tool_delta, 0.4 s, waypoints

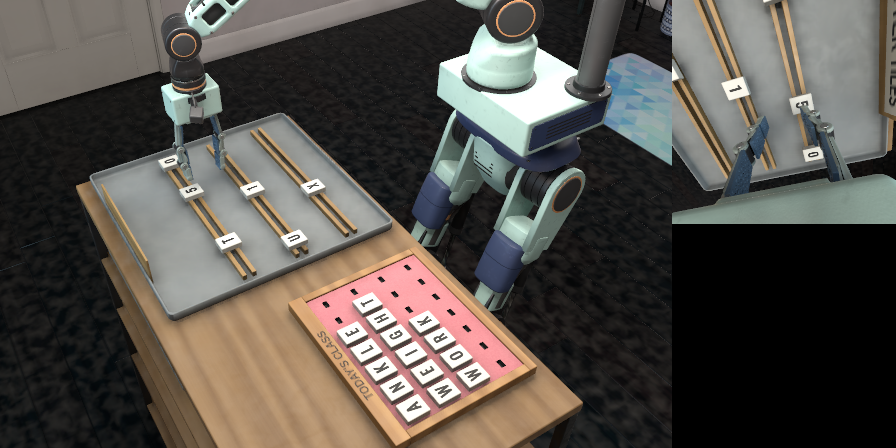R -280 878 1192, 1 100 0, -86 1 -52, 58. Base. Camera 957, -1 66 75, 100 1 0

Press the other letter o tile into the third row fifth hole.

R396532506499499500500 B500500500
